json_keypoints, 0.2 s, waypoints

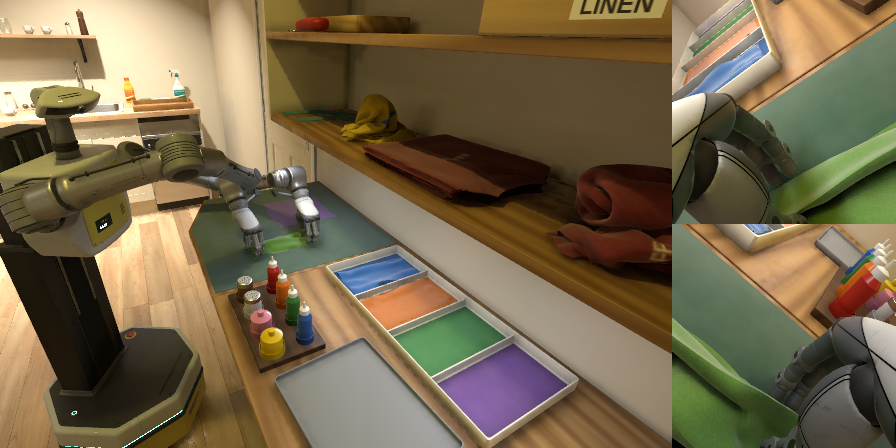R 569 59 22, 2 -3 -100, 59 -80 3, 32, tips 14 26 134, 25 73 136, 7 75 136, -10 44 68. L 741 155 21, 2 -3 -100, -58 81 -4, 33, tips 15 -26 134, 25 -74 135, 7 -76 135, -11 -44 69. Base. Camera 871 -1038 699, -2 89 -46, 100 3 2
{"right": {"points": [566.4, 62.5, 142.3, 553.3, 80.1, 21.5, 584.1, 38.6, 23.2], "thumb": [14.5, 25.9, 134.4], "index": [25.5, 73.2, 136.5], "middle": [7.1, 74.5, 135.5], "ring": [-10.4, 43.5, 68.2]}, "left": {"points": [738.3, 159.1, 140.6, 725.2, 176.7, 19.7, 755.9, 133.8, 21.6], "thumb": [14.6, -26.1, 134.0], "index": [25.2, -73.9, 135.3], "middle": [6.6, -76.2, 135.2], "ring": [-10.6, -44.1, 68.6]}, "base": [0.0, 0.0, 0.000]}

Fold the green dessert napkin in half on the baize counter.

{"right": {"points": [569.3, 57.9, 147.0, 552.3, 80.1, 25.9, 590.7, 28.3, 28.3], "thumb": [13.5, 20.4, 134.2], "index": [25.5, 80.1, 135.5], "middle": [7.1, 81.3, 135.7], "ring": [-10.5, 43.2, 70.3]}, "left": {"points": [741.4, 154.3, 146.7, 725.2, 176.4, 25.6, 762.3, 124.5, 28.0], "thumb": [13.7, -20.8, 134.0], "index": [25.1, -80.8, 135.2], "middle": [6.6, -81.0, 135.6], "ring": [-10.7, -43.7, 70.6]}, "base": [0.5, 0.2, 0.000]}
